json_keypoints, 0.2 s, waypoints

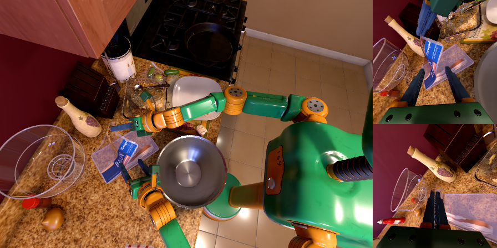R 646 -13 188, 83 20 -51, -34 -55 -76, 1. L 562 82 141, 67 -48 -57, -74 -52 -43, 54. Camera 399 152 757, 3 -41 -91, -96 -26 8
{"right": {"points": [546.3, -37.1, 249.2, 650.1, -7.0, 195.9, 642.8, -18.8, 179.5]}, "left": {"points": [481.4, 138.9, 210.1, 534.3, 62.7, 125.5, 588.8, 100.8, 157.4]}}

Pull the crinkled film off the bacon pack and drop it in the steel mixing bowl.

{"right": {"points": [546.2, -37.1, 249.1, 649.7, -7.3, 195.4, 642.9, -18.5, 179.8]}, "left": {"points": [497.7, 127.4, 193.5, 551.5, 52.4, 108.8, 604.8, 89.0, 141.0]}}
